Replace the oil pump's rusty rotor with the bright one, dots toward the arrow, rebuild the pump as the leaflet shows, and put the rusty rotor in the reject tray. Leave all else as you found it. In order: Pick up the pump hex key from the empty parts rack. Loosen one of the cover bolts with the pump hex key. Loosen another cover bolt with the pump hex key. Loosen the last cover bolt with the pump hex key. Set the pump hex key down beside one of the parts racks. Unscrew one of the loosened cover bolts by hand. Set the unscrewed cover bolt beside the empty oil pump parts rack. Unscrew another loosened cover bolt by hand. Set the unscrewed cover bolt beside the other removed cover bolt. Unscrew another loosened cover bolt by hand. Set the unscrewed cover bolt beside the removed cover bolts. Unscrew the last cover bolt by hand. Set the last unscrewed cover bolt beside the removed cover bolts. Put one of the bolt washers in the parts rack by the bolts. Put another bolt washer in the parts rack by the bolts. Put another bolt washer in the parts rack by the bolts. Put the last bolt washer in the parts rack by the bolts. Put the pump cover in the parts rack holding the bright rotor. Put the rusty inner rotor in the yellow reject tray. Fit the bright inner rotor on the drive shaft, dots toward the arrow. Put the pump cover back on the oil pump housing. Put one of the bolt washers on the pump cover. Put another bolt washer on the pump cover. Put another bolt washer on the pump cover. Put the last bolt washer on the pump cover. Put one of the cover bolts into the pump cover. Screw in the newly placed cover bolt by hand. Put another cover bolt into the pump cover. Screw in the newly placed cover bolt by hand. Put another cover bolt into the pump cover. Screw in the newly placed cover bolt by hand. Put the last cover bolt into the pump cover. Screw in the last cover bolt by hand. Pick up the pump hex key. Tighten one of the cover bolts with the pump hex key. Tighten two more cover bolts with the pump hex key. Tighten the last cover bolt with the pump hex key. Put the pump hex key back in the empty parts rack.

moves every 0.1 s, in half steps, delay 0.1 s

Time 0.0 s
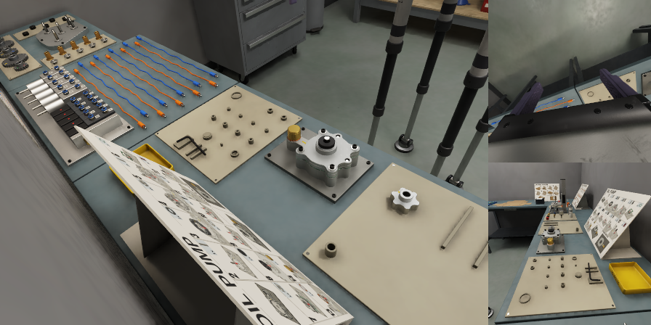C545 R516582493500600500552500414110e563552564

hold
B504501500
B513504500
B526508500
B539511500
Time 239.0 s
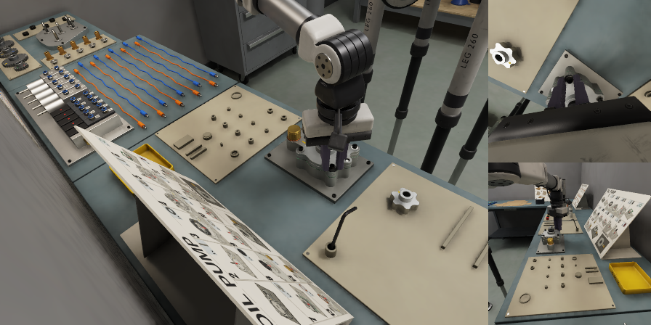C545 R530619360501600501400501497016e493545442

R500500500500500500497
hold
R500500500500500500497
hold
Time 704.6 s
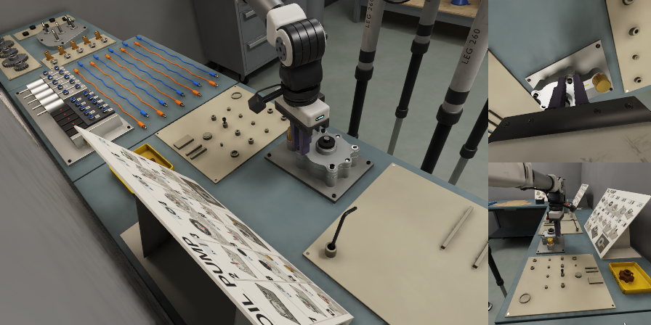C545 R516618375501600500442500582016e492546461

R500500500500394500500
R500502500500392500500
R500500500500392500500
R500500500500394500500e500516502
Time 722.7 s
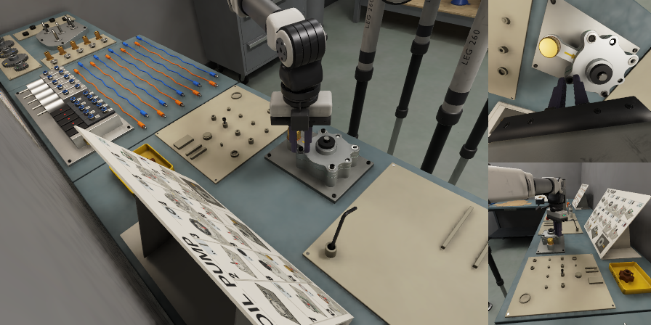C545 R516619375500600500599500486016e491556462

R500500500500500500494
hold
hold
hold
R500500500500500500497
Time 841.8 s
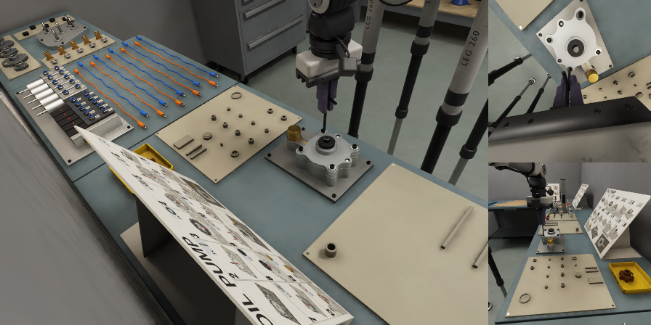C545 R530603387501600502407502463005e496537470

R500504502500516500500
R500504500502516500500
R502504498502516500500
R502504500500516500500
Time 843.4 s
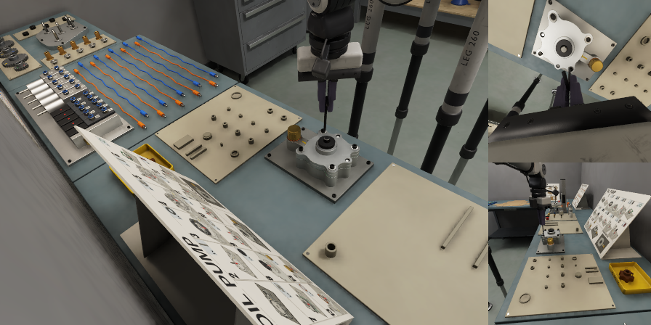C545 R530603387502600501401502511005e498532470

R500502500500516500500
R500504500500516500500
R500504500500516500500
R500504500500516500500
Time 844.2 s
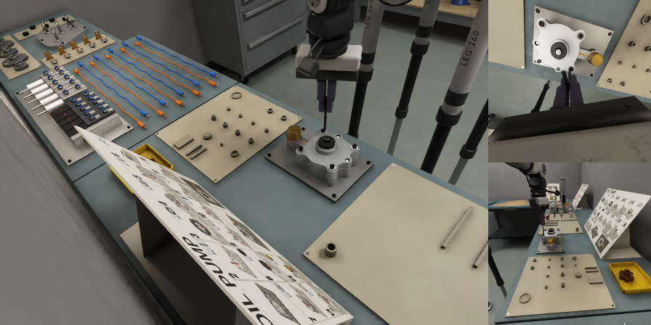C545 R530603387502600501406502535005e499529471

R500504502500518500500
R500504502500516500500
R500504500502516500500
R500502500502516498500
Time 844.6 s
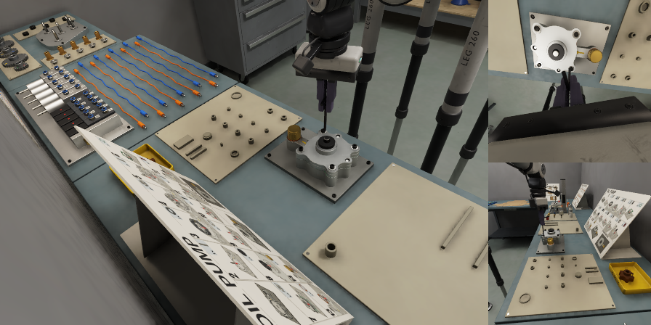C545 R530603387502600500411502546005e499528471

R500504500500516500500
R500504500500516500500
R500504500500516500500
R500504500500516500500
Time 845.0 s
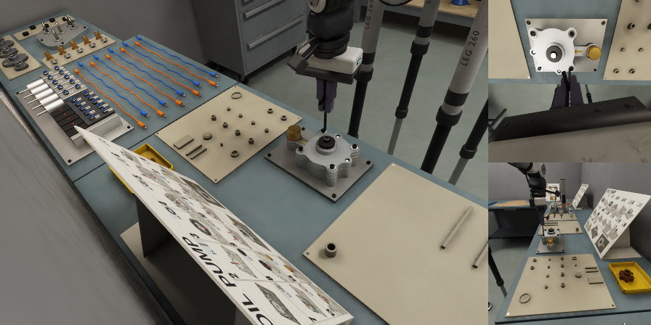C545 R530603387503600500418502557005e500526471

R500504500500516500500
R500504500500516500500
R500502500500516500500
R500504500500516500500
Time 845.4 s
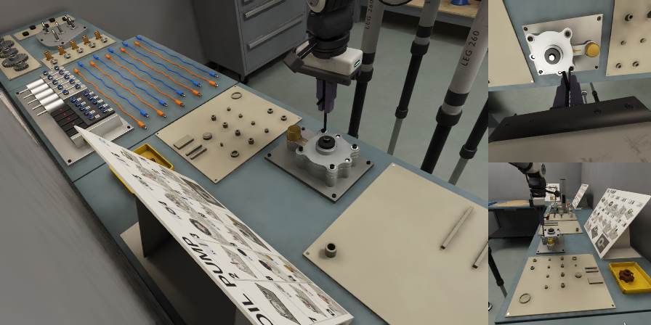C545 R530603387502600499425502566005e501525471

R500504500500516500500
R500504500500516500500
R500502500500516500500
R500504500500516500500
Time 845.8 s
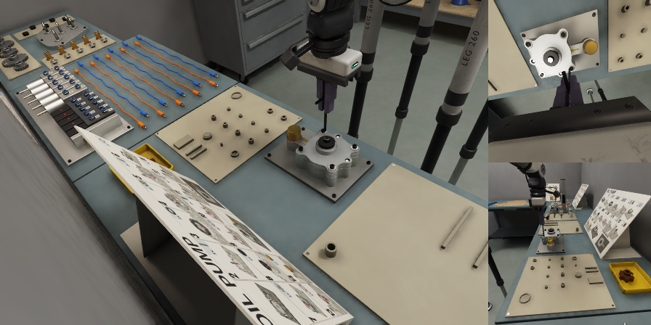C545 R530603387502600499433502575005e502523471

R500504500500516500500
R500504500500516500500
R498502500500516498500
R498502500500518498500
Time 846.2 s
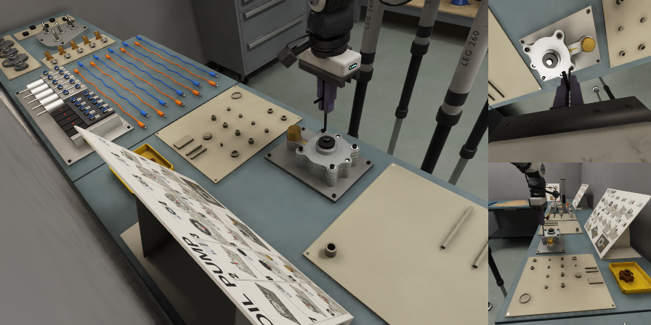C545 R530603387502600499443502582005e502522471

R500504500500518500500
R502504500502516502500
R500504500502516500500
R498504500500516498500
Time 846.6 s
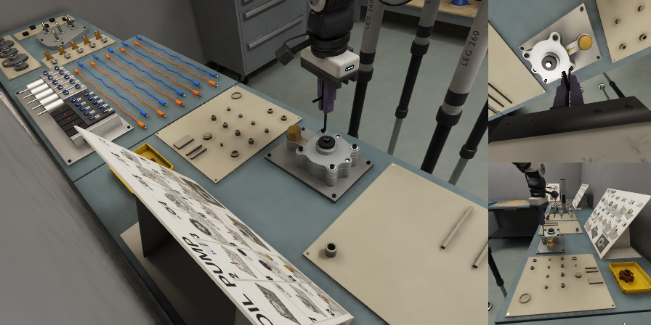C545 R530603387502600499454502589005e503520471

R500504500500516500500
R500502500500516500500
R500504500500516500500
R500504500500516500500
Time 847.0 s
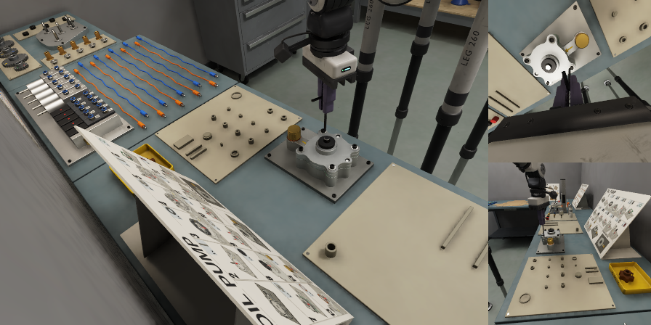C545 R530603387502600498465503594005e504519471

R500504500500516500500
R500502500500516500500
R500504500500516500500
R500504500500516500500
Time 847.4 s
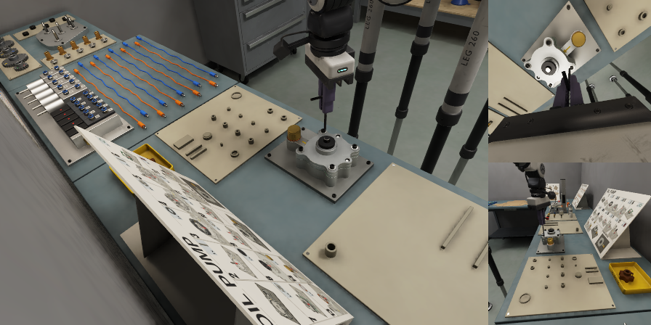C545 R530603387502600498477503597005e505517471

R500504500500516500500
R500502502500516500500
R500502502500516500500
R500504500500516500500
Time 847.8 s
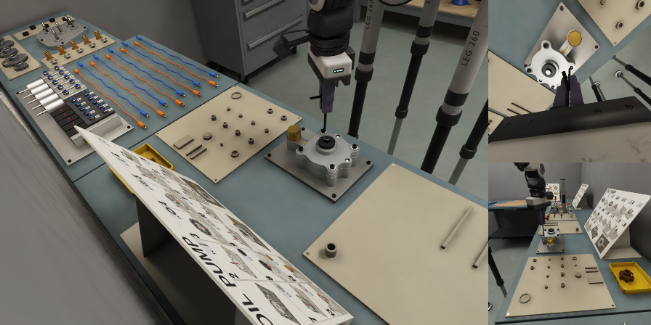C545 R530603387502600497488503599005e506515471

R500504498502516500500
R500504498502516500500
R500502500500516500500
R500504502498516500500
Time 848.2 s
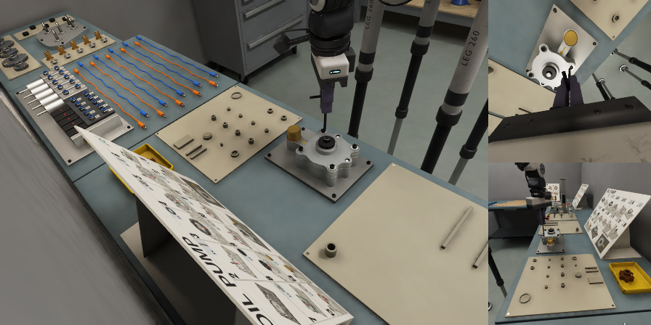C545 R530603387501600498501502600005e507513470

R500504500500516500500
R500504500500514500500
hold
hold
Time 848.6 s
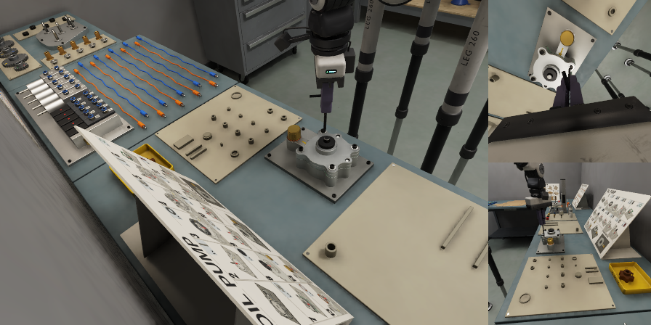C545 R530603387501600497511503599005e508512470

R500500500
R500498500
R500496500e494508500
R500494498502500500500
R500494498e494510500
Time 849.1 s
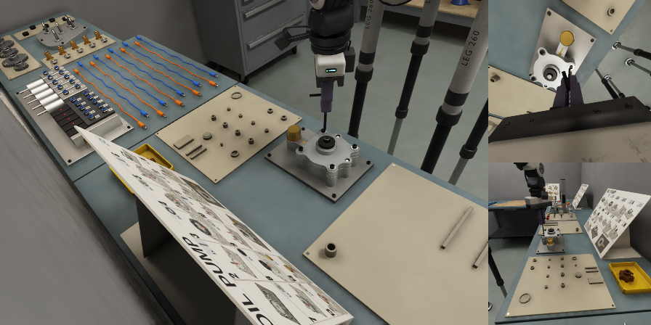C545 R530603387501600497511503599005e508512471

R500496500
hold
hold
R500500498500494500500
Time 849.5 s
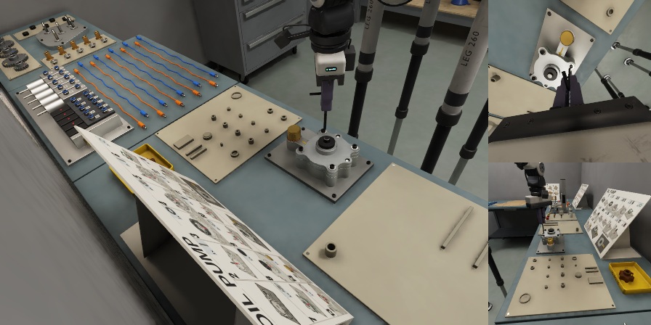C545 R530602387501600498511502599005e507514471

R498500500500464498500e468554507
R498500500500432498500e444604512
R500502500500416500500e454592504
R502500500500414502500
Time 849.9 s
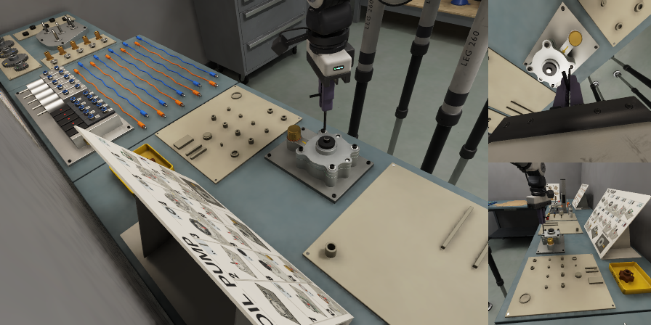C545 R530602387503600498477502597005e501525472

R502498502500414502500
R500500502500414500500
R500502502500414500500
R500500500500414500500
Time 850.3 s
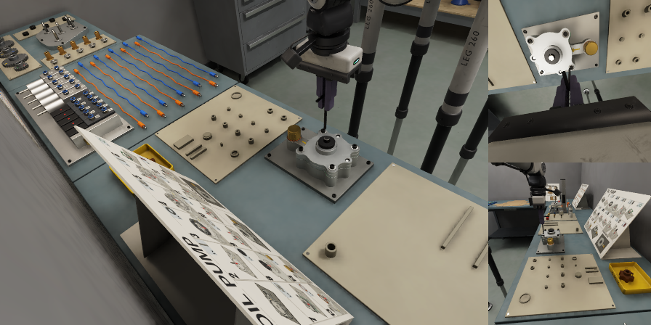C545 R530602387503600500422502563005e497534472

R500500500500414500500
R500500502500414500500
R500500502500414500500
R500500500500414500500
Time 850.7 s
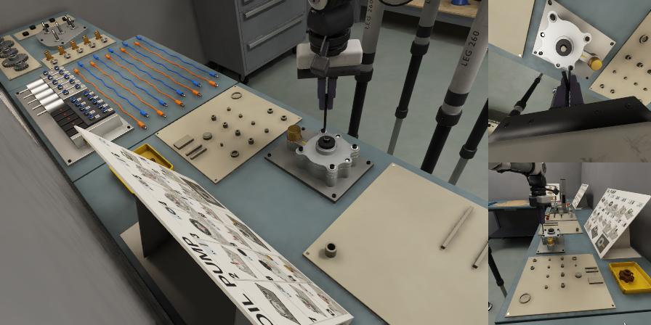C545 R530602387502600502400502503005e495541470

R498500500500414500500e490534490
R498500500500414500500
R500502500500414500500
R500502500500418500500
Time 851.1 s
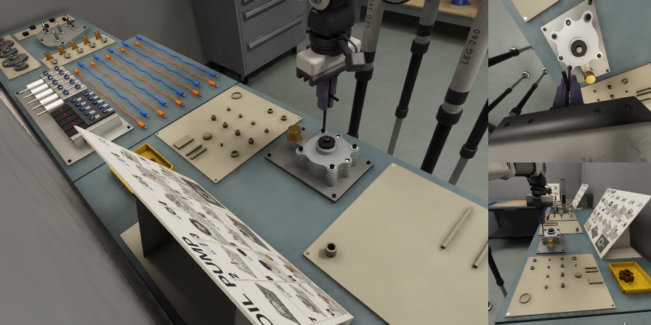C545 R530602387501600502419502442005e493547469

R500500498502450500500
R500500500500482500500
hold
hold
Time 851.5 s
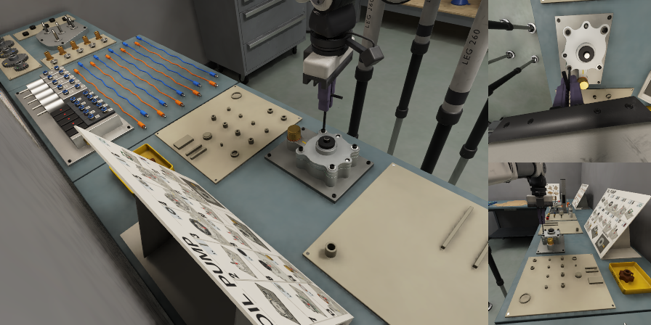C545 R530602387500600503441502419005e492550468

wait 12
R500502498
R500504498
R500504500
R502504500
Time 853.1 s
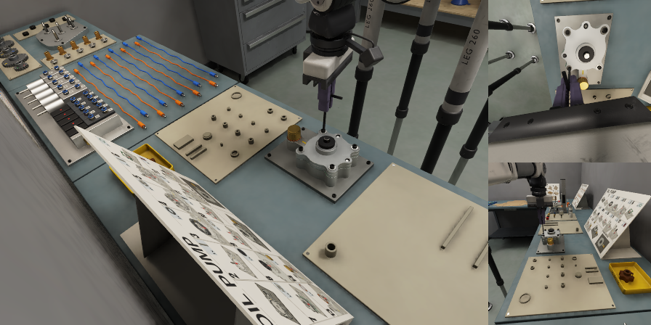C545 R530602387500600503441502420005e492551468

R502504500
R500504500
R500504500
R500504500
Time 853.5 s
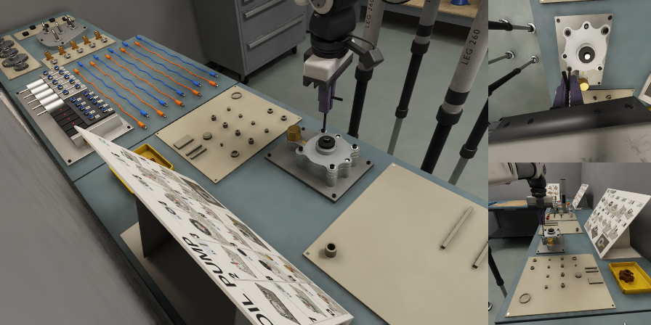C545 R530603387500600503441502420005e492551468

R500506500
hold
R500504500
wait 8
R500502500
hold
R500500502
hold
R500498502
R500498502
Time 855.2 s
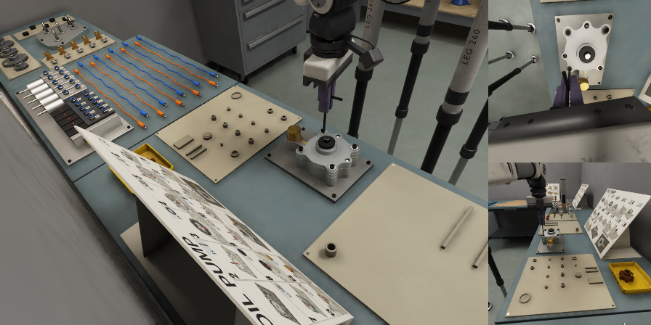C545 R530603387500600503441502420005e492551468

R500500502
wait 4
R500502500
R500504500
R500506500
R500506500500504500500
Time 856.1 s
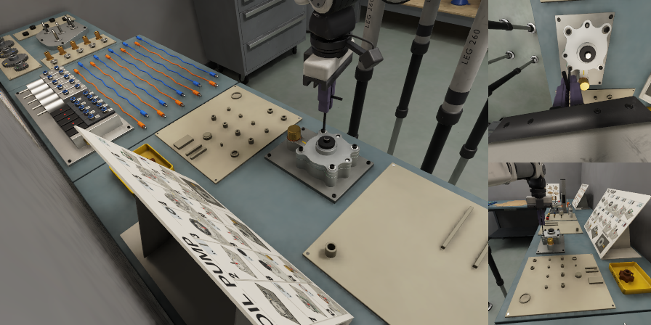C545 R530603388500600503441502420005e492551468

R500504500500512500500
R502504500500518500500
R502504500500518500500
R502506500500518500500
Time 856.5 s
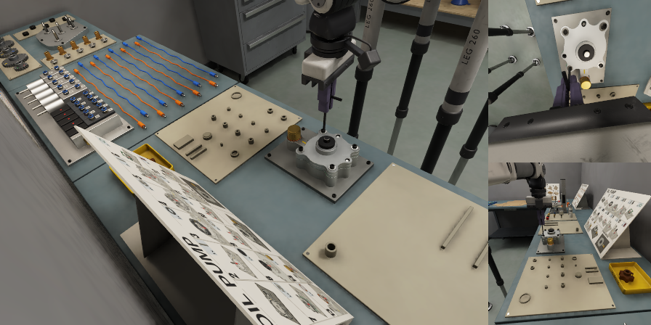C545 R530603388500600503433502426005e492550468

R500504500500518498500
R500504500500520498500
R500506500500520500500
R500504500500518500500
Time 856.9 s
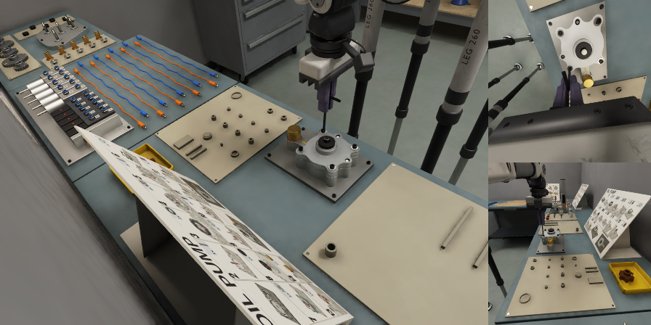C545 R530603388500600503424502435005e492549468

R500504500500518500500
R500506500500520498500
R500504500500520500500
R500504500500514500500
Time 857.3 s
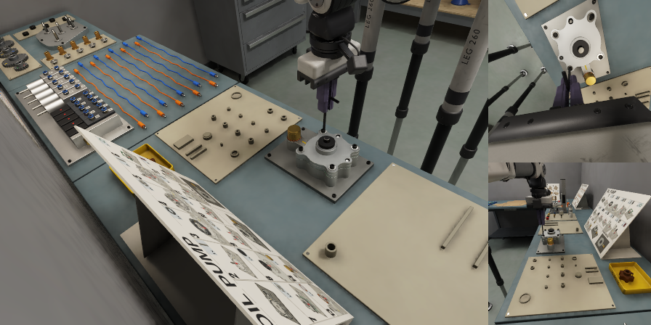C545 R530603388501600503415502447005e493548469

hold
R500502500
R500500500500502500500
hold
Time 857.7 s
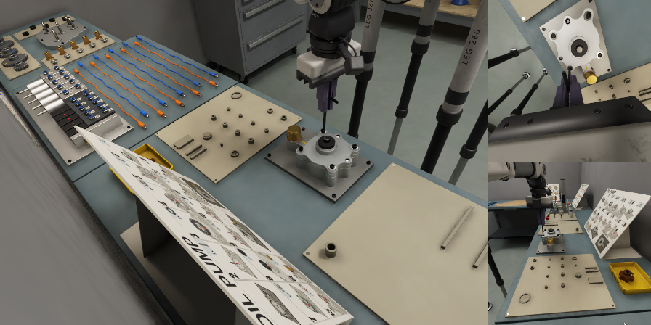C545 R530603388501600503413502450005e493548469

R502500498
hold
R502500498
hold
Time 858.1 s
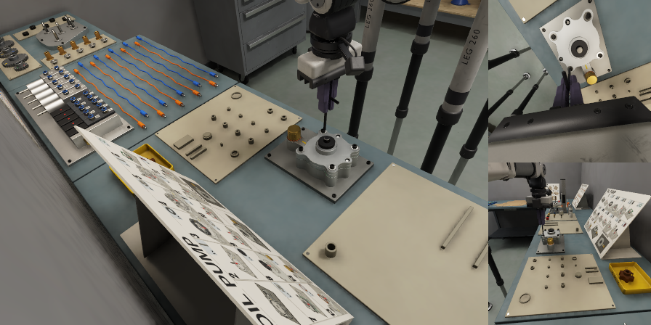C545 R531603388501600503413502451005e493547468

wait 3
R500502500
R500504500
hold
R500506500
R500506500500496500500
R500504500500488500500
R500504500500482500500
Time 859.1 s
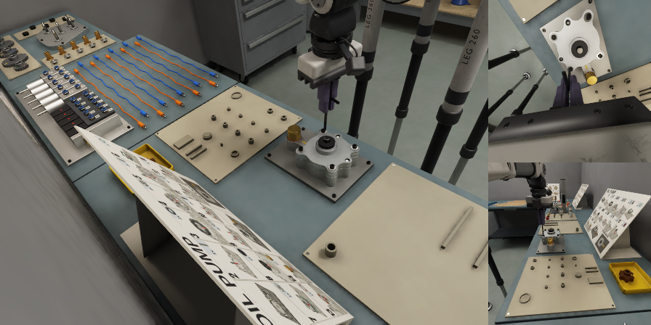C545 R531603387501600503413502450005e493547468

R500504500500482500500
R500504500500482500500
R498504500500480498500
R498504500500480498500
